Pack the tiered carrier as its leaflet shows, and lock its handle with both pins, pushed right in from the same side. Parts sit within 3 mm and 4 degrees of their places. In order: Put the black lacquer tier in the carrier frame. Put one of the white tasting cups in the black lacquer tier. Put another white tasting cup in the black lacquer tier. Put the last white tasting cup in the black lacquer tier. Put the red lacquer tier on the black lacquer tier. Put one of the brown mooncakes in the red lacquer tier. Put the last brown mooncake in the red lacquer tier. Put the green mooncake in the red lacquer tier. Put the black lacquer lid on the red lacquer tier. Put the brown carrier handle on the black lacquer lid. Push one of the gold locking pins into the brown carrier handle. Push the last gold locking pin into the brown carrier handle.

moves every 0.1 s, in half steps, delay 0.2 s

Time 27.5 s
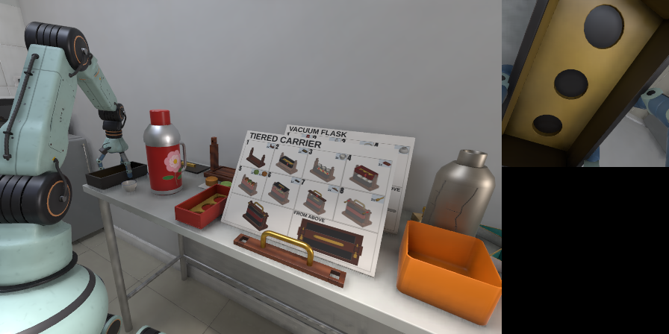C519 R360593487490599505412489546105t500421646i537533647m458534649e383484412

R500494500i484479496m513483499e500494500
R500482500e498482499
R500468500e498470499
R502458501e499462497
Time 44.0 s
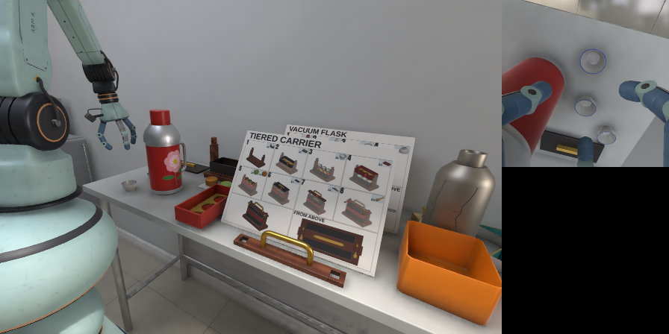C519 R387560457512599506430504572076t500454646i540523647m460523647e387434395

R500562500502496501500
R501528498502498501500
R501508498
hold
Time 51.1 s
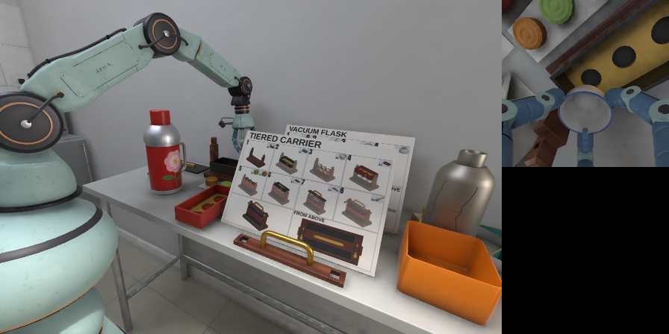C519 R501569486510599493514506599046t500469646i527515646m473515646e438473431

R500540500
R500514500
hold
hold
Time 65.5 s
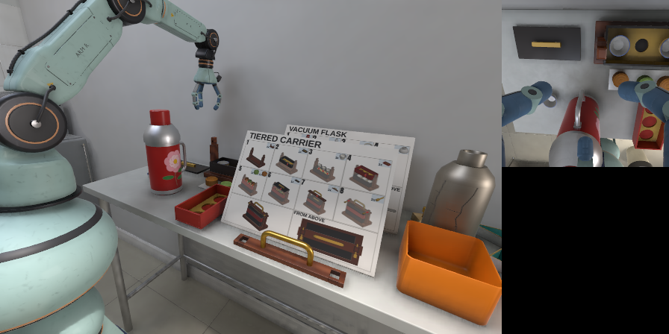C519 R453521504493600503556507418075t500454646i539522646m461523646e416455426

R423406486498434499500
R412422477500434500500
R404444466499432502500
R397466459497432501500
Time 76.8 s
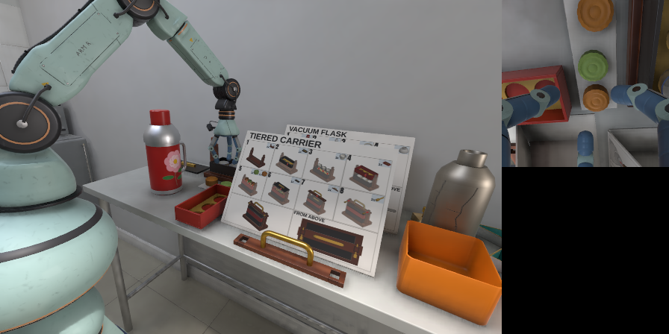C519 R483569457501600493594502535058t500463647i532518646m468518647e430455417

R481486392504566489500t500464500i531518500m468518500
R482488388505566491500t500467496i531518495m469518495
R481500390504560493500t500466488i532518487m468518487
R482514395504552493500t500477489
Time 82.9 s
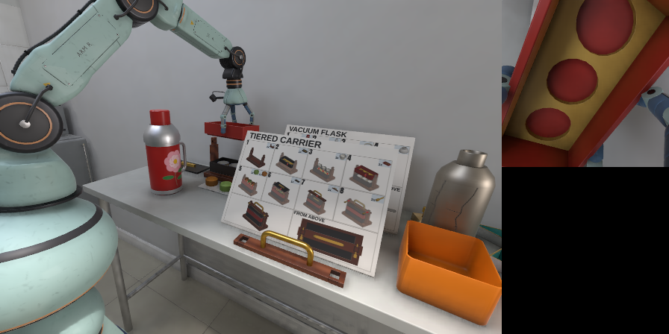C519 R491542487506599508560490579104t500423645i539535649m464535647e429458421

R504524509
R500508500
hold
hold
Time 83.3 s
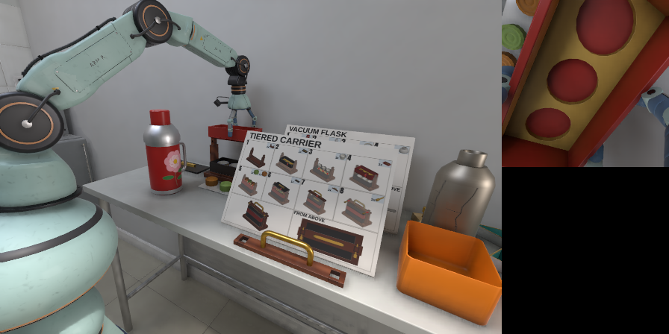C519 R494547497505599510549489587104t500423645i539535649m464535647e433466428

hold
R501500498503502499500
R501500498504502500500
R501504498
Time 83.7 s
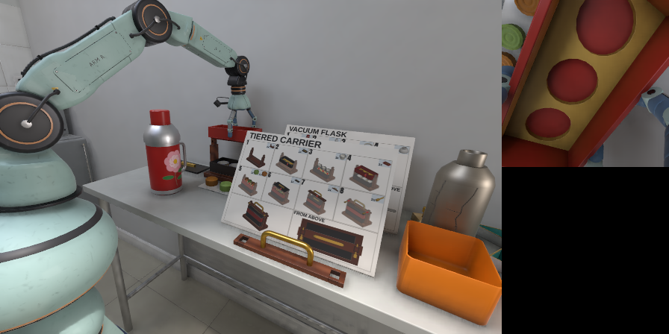C519 R494548497506599511549488586104t500423645i539535649m464535647e433466427

R501508498502500501500
R501510498
R500508500
R500510500
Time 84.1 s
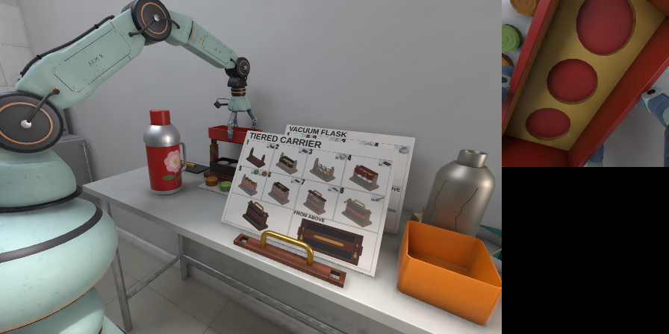C519 R494549497505599513550486586104t500423645i539535649m464535647e433465427

R500510500
R500510500
R500510500
R498510499
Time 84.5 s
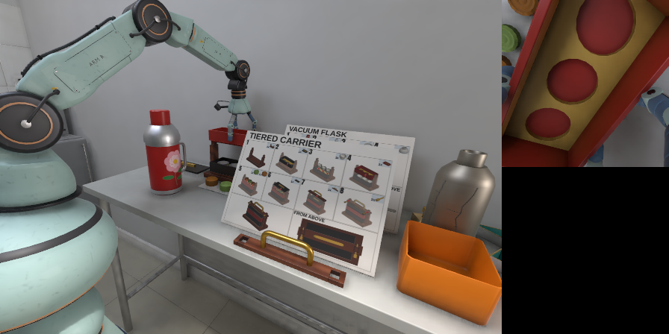C519 R494551497505599513550486586104t500423645i539535649m464535647e434466427

R498508499
R500508500
R500510500
R500510500
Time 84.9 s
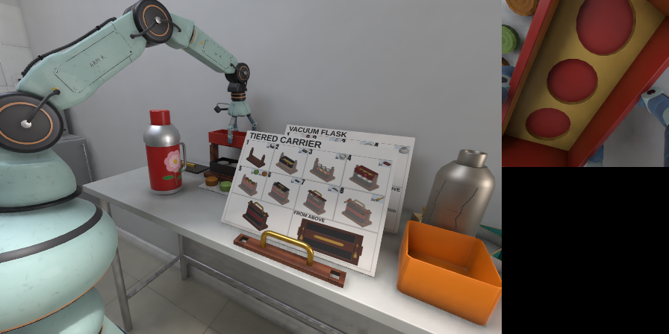C519 R494554497505599513550486586104t500423645i539535649m464535647e434466427

R500510500
R500510500
R500510500
R500510500
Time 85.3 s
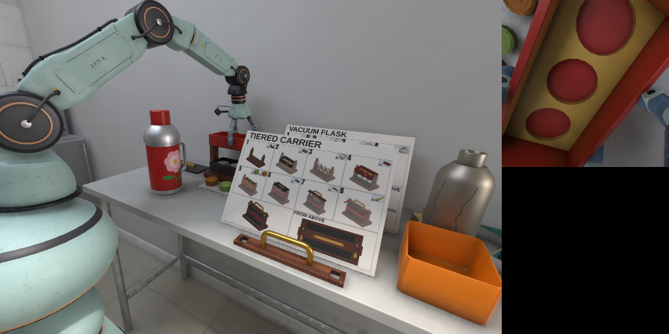C519 R494556497505599513550486586104t500423645i539535649m464535647e434467428

R500510500
R500510500
R498508499
R498504499
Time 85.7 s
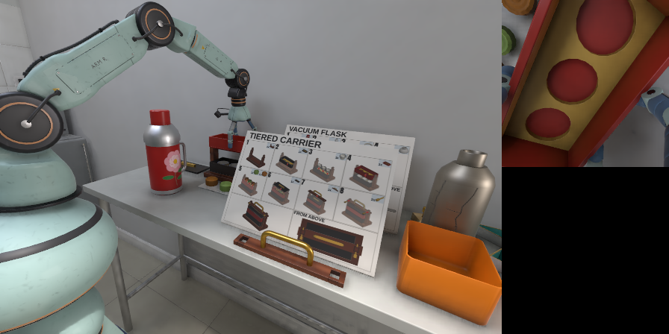C519 R494559497505599513550486586104t500423645i539535649m464535647e435468428

hold
hold
R501526498
R501552498499500502500
R501560498
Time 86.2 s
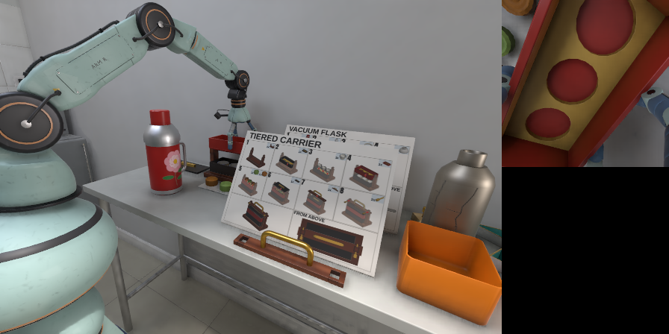C519 R494560497505599513550486586104t500423645i539535649m464535647e435468428

R500552500
R498530499
R498510499
hold
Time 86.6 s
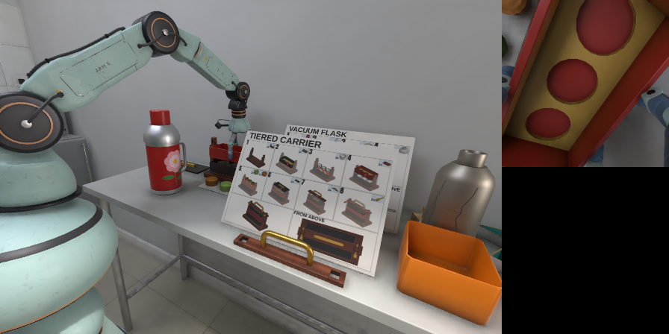C519 R494571497505599512550487586104t500423645i539535649m464535647e437473431

hold
R500502500
R500506500
R499508502
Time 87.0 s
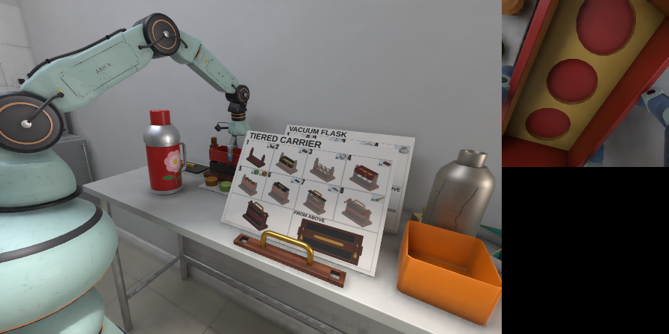C519 R494573497505599513550487586104t500423645i539535649m464535647e437473431

R499508502
R500510500
R500510500
R500508500
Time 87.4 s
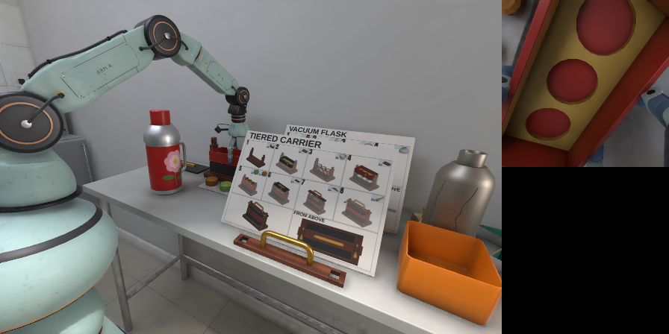C519 R494575497505599513550487586104t500423645i539535649m464535647e438474431

hold
hold
R500500500
hold
hold
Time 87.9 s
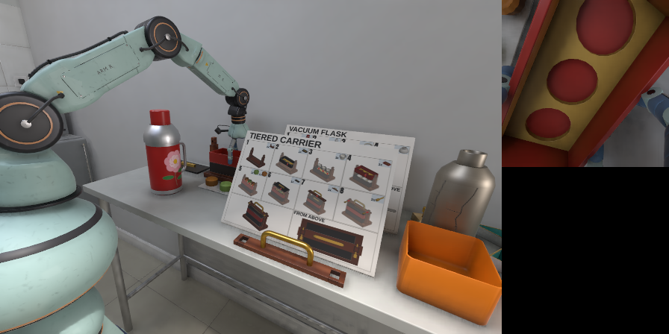C519 R494576497505599513550487586104t500423645i539535649m465535647e438475432

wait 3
R500500500500500500500t500525505i490488500m512484499
Rt500512505i506497502m496494503
Rt500498502i525508499m474507502
Rt500493500i531510496m466510498
Rt500492498i533511492m464511493
Ri523503493m472504491
Rt500496498i509499498m489499497
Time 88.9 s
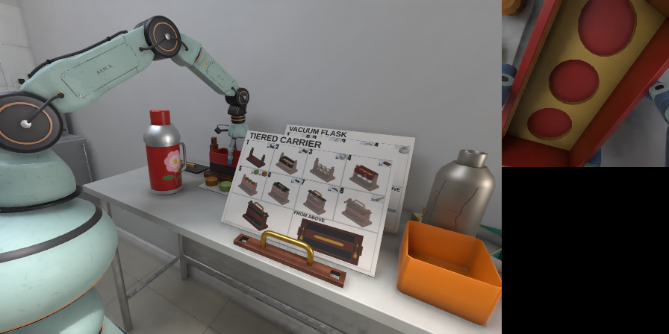C519 R494575497505599512550487586131t500419646i558541649m445541649e438474432

Rt500499499i501496500m498496500
Ri497498501m504498502
Rt500501501
Rt500501501i499500500
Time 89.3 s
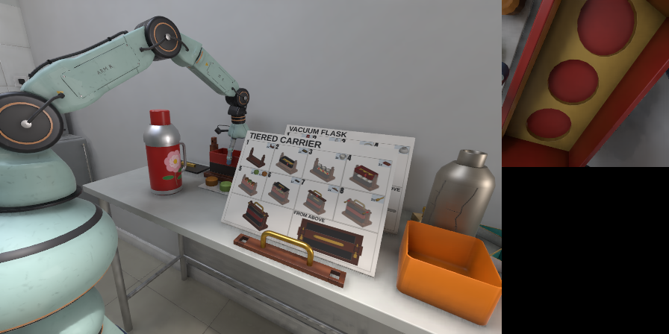C519 R494576497505599513550487586142t500413644i577544644m422544643e438475432

hold
hold
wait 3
R500486500
R500460500
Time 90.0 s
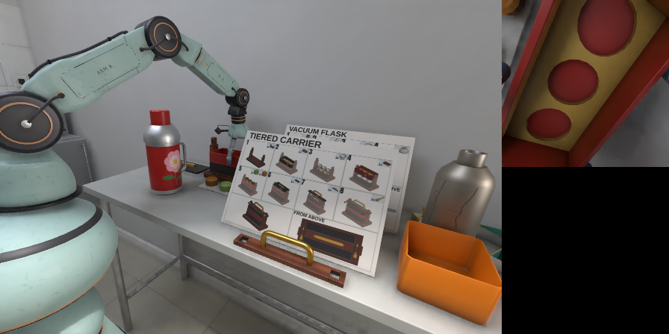C519 R494576497505599513550487586142t500414645i574543644m425544644e438474432

R498432496499494497500
R489412491499482497500
R476420482498464496500t500512502i491495503m510494503
R462448469497446494500
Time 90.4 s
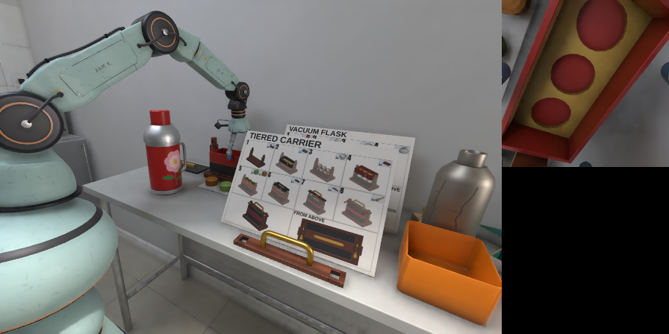C519 R494568497506599513549486586142t500414645i574543644m425544644e436471430

R454476464495436493500i492495502
R454492464495434493500i489493500m511493500
R455500465495432493500t500507500i490494500m510494500
R456502468493434492500t500507500i490494500m509494500
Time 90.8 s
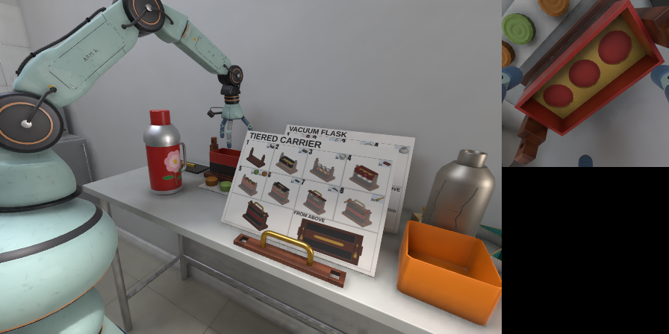C519 R487556491506599513514486598135t500426647i566539647m434538647e429459423

R458504469493434492500t500507500i490494500m510494500
R460508470495434493500t500506500i490494500m510494500
R462516469495434493500t500507500i490494500m510495500
R463524472495434493500t500508500i490494500m510495500
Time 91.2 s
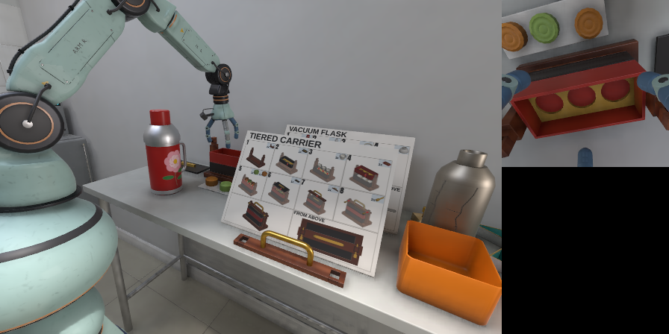C519 R477556484506599512464491593112t500433647i554531647m445531647e423452418

R468532475495432493500t500508500i490494500m510494500
R473542480495434493500t500508500i490495500m510494500
R477552484495436493500t500509500i496498500m504497500
R482564487495436493500t500509500i496498500m504498500
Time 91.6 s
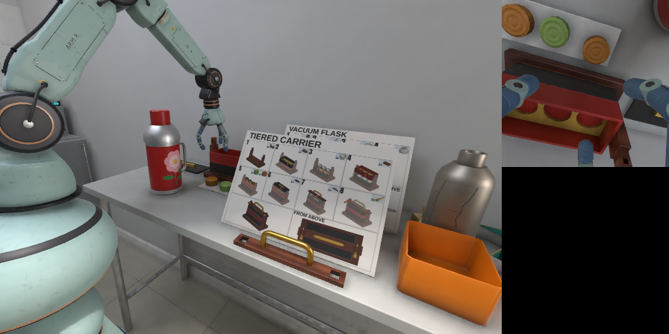C519 R469561478506599513423497564088t500442647i542524647m457525647e419449415

R489568491495448493500t500509500
R496564495498466496500t500501499i496498499m504498499
R497548498499484497500t500508499i487492497m513492497
R500524500t500503499i497498499m503498499
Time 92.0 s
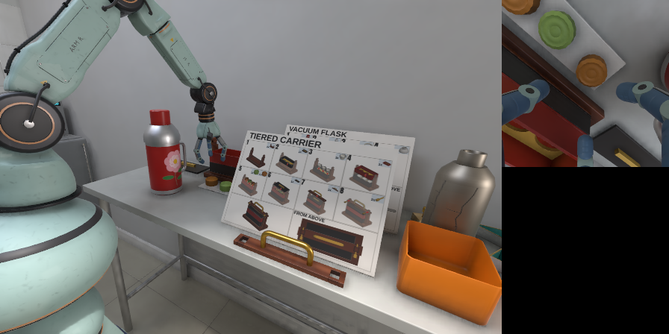C519 R466574475507599512403504525072t500453647i537521647m463521647e421451419

R500504500t500512498i489494497m511494497
R500498500500500500500t500501500i506504501m494504501
Rt500500501
R500500500i508505502
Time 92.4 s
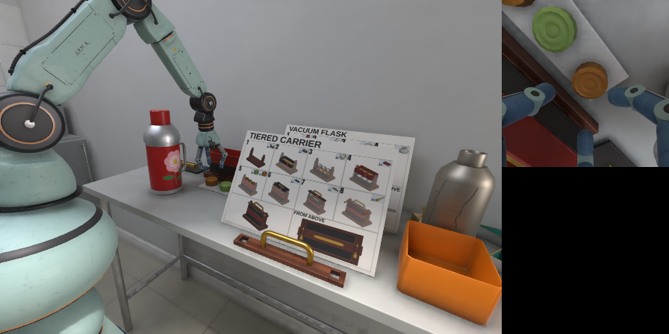C519 R465580474507599512402505517052t500461645i528516645m472516645e423454421

R500510500i504502501m496502501
R500528500
R500546500t500502500i498498500m502499500
R500556500t500506499i493496499m507496499
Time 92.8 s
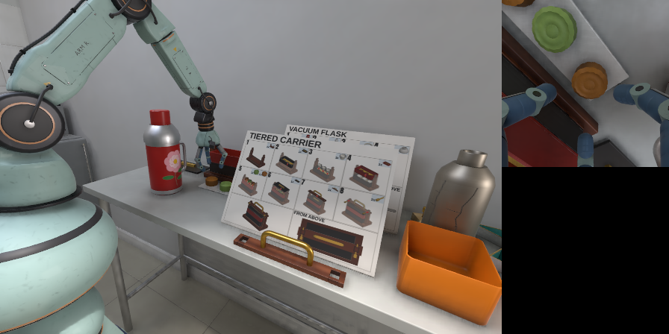C519 R465581474507599512402505517065t500459647i535520646m465520646e423454422

R500552500t500502500i498499500m502499500
R500542500500500500500t500505499i494497499m506496499
R500526500t500499501i502501501m498501501
Rt500499500
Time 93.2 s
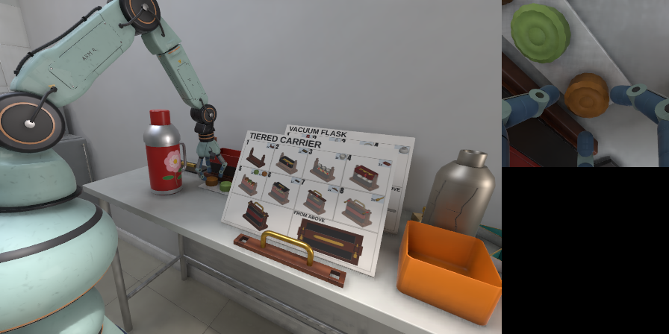C519 R465592474507599512402505517056t500463646i531518646m469518646e427460426

hold
R500500500t500505500i496498500m504498500
Rt500505500
Ri495497500
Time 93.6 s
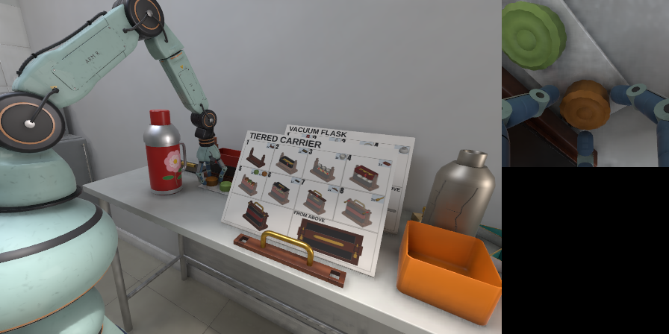C519 R465595474507599512402505517059t500462646i532519647m468519647e428462428

Rt500505500i495497500m505497500
Rt500505500i499500500m501500500
Rt500503499i496498498m504498498
Rt500505498i492495497m508495497
Rt500508497i488492495m512492495
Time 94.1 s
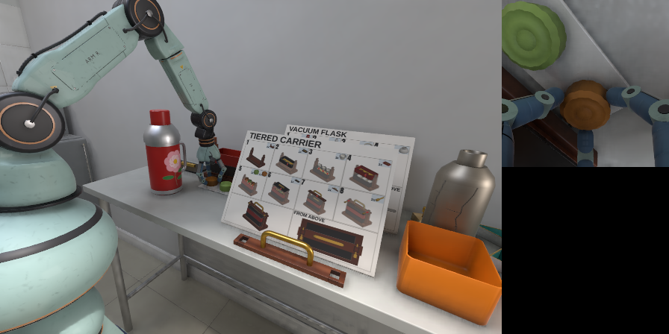C519 R465595474507599512402505517049t500468647i528516647m472516647e428462428

Rm511493496
hold
hold
hold
R500476500
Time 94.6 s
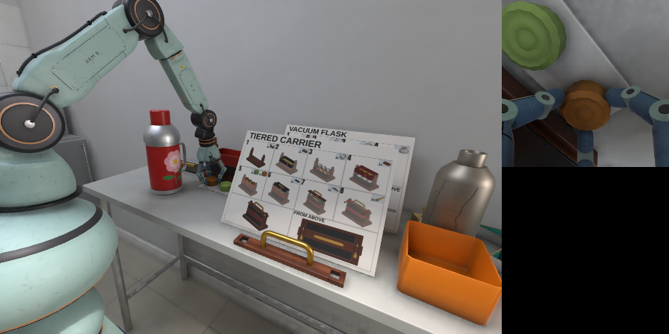C519 R465595474507599512402505517047t500468646i527516646m473516646e428462428

R500448500500504500500
R503418499499522502500
R506400501498540503500
R511394504497556505500
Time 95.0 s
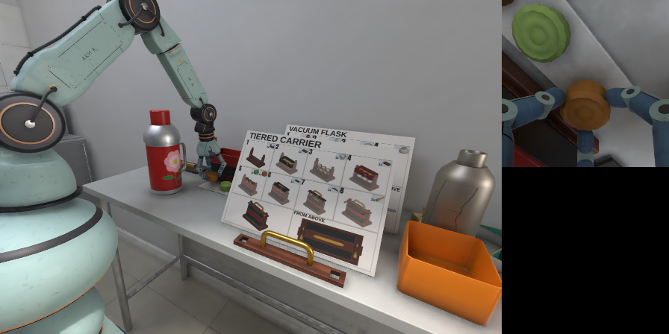C519 R465588474507599512402505520047t500468646i527516646m473516646e426459426

R519400507495564504500
R527412509496566502500
R537422512497568501500
R548436516497568501500
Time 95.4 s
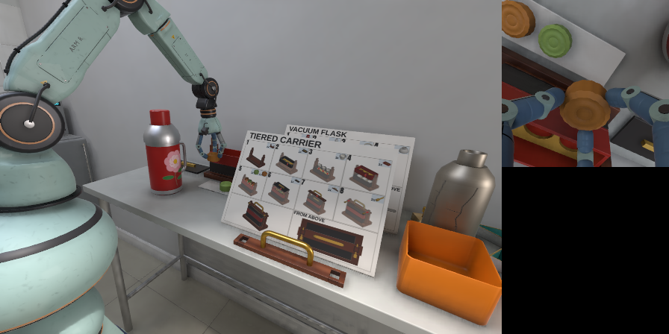C519 R468566475508599507419503558047t500468646i527516646m473516646e420451418

R560450521498566499500
R571470525499566497500
R582486526499566497500
R591500530499566497500
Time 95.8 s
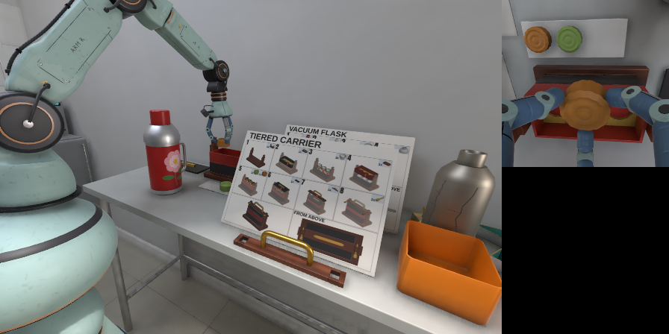C519 R482553480510600500463504593047t500468646i527515646m473516646e424454420

R595514532500564496500
R571550525500550496500
R545580514500534496500
R521582508502516497500
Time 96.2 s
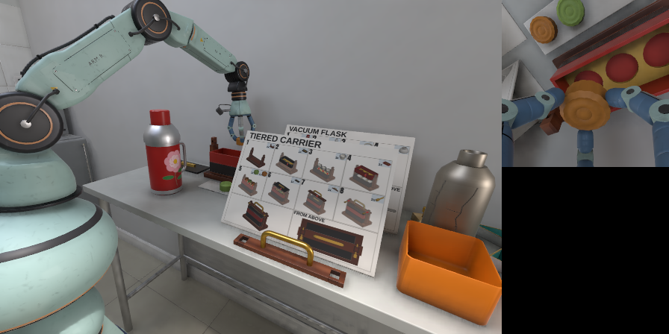C519 R499555485510599495504505600047t500468646i527515646m473516646e433465426

R505564503
R497536501501500498500
R497512501
hold
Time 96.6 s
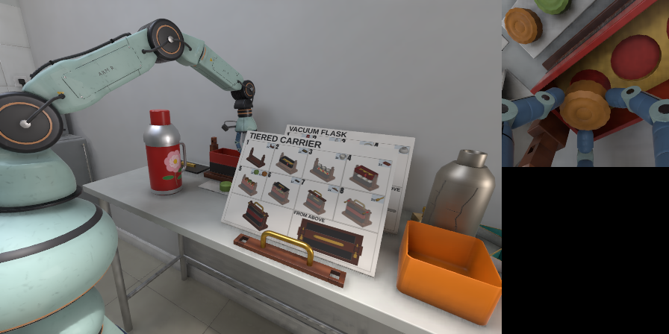C519 R503571486511599494515504599047t500468646i527515646m473515646e440476431

hold
R499506502500498500500
R499512502499498497500
R499516502
R499514502
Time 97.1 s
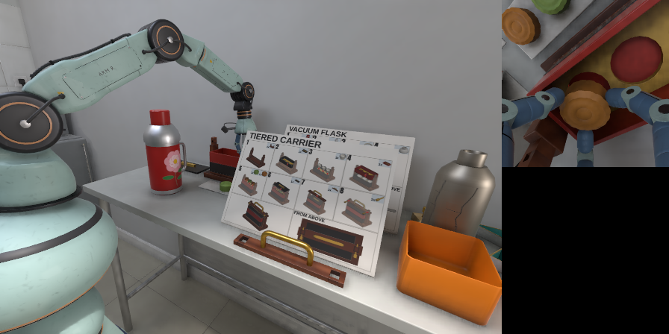C519 R502572487511599494514504599047t500468646i527515646m473515646e440477432

R500510500
hold
hold
hold
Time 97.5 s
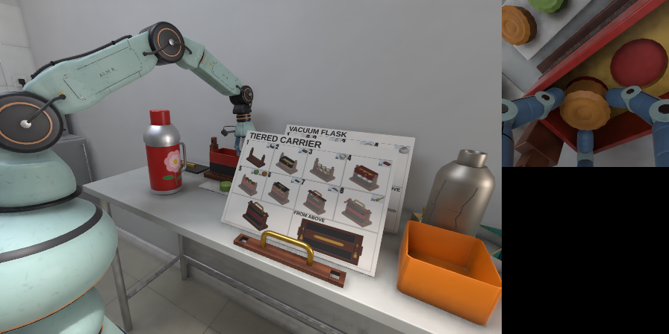C519 R502574487512599494514504599047t500468646i527515646m473515646e440478432

Rt500504499i495497499m505497499
Rt500501500i499500500m501500500
Rt500499500i501500500m499500500
hold
R500498500t500499500i501500500m499500500
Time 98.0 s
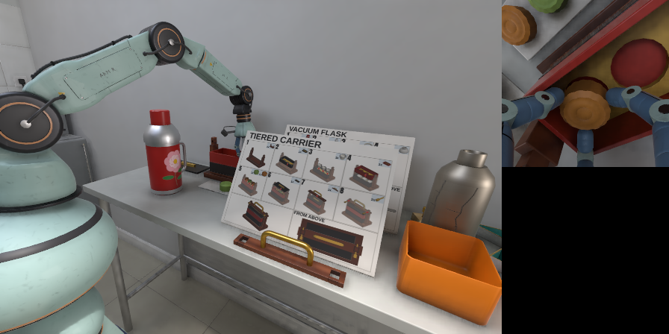C519 R502575487512599494514504599048t500467647i528516647m472516646e440478432

R500496500t500499500i501501500m499501500
R500494500t500496500i503502500m497502500
R500494500i503502500m497502500
R500490500i503502500m497502500
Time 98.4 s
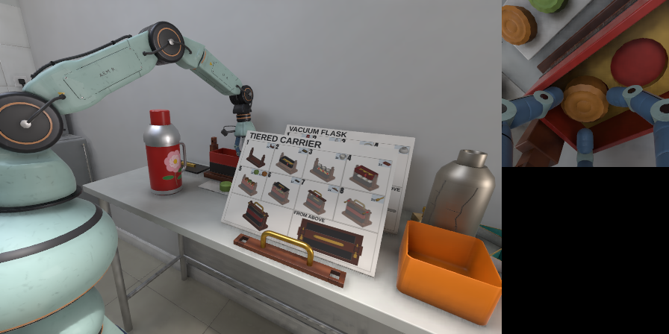C519 R502574487512599494514504599050t500466647i529516646m471516646e440477432

R500484500
R500474500
R500466500
R500458500
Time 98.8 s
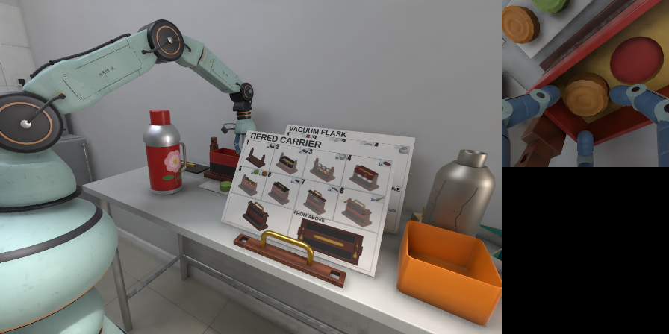C519 R502571487512599494514504599058t500463647i532518646m468518646e439476432

R500454500
R500464500
R500482500
hold
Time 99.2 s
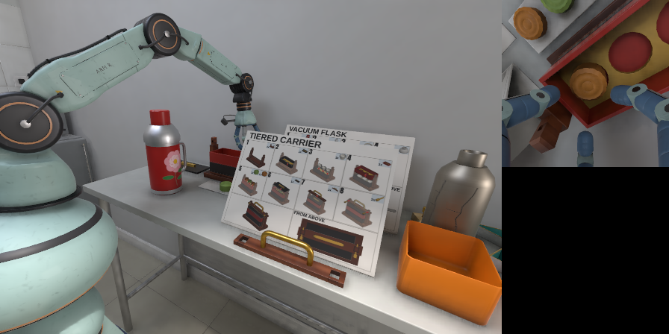C519 R502562487512599494514504599058t500463647i532519646m468518646e438473430

hold
hold
hold
R484490488500504500500t500496500i504502500m496502500
R465480473500510500500
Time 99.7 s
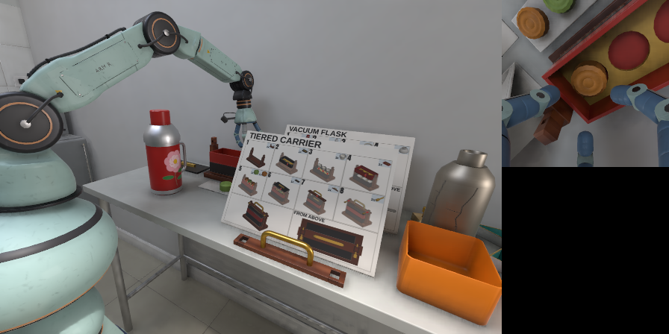C519 R502561487512599494514504599058t500463647i532519646m468518646e438472430

R450470455502520501500i503502500
R441470438501530503500
R449484420501538503500
R467508409499542502500
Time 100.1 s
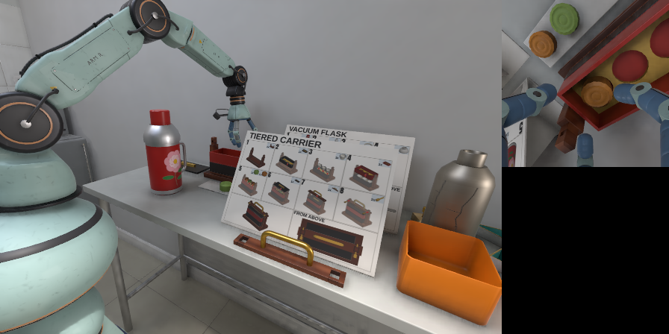C519 R494557480511599494525503597065t500459647i535520646m465520646e433464426

R503538414498544503500
R534564429498544503500
R542582448499538502500
R535584463498530499500
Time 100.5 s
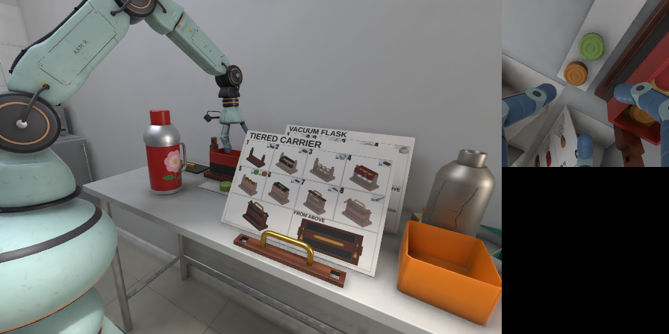C519 R492563460506599490557504582066t500459647i535521646m464520646e431456417

R520576477498518499500
R508560491500508500500
R501532498
hold
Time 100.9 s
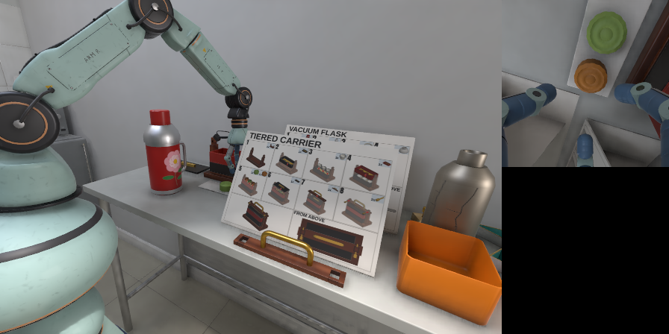C519 R497578454505599488569505572066t500459647i535521646m464520646e438462418

hold
hold
hold
R500520500
R502540501
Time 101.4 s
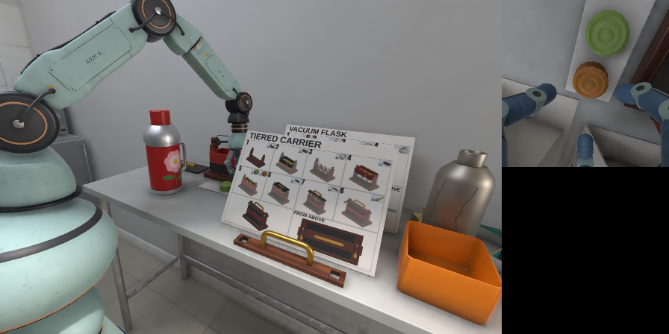C519 R497580454505599489569505572066t500459647i535521646m464520646e439464419

R502552501498502499500t500504499i495497499m505498499
R501554503t500503500i498498500m503499500
R499548502501500498500t500503500i496497500m504498500
R500538500t500499501i501500501m499500501
